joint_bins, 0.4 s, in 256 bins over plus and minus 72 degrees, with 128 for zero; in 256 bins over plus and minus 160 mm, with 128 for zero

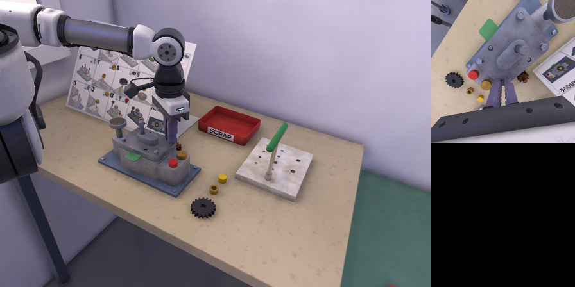R joints -67 96 93 127 86 84 151, 621 20 99, 0 0 -100, 52 85 -1, 9. Torso joints 660. Base. Camera 124 -335 517, 74 34 -58, 46 -88 7

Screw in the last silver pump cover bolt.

128 128 128 128 128 128 127 55 128 128 128 128
